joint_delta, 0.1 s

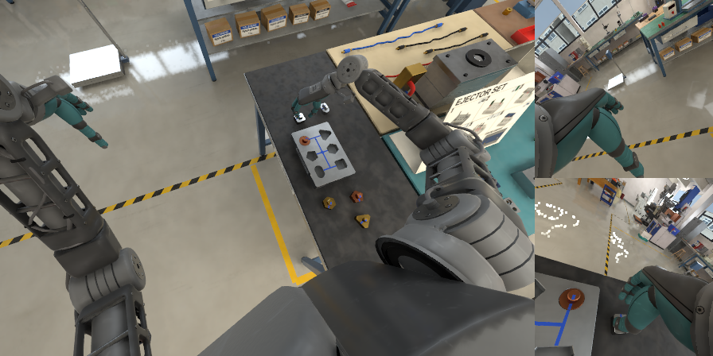R joints 5 61 -4 96 88 -68 -48, 491 -423 88, 0 0 -100, 63 78 0, 33, tips 15 23 124, 24 71 125, 6 71 125, -10 40 66. L joints 56 8 -19 92 14 -107 20, 642 154 328, 0 0 -100, -100 0 0, 96, tips 15 12 123, 21 -106 124, 4 -106 125, -13 -107 122. Torso joints 399. Base. Camera 202 -31 685, 25 -18 -95, -59 -81 0

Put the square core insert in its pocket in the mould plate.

R583474451427521437393501t500499500i500500500m500500500r500500500 B500500500
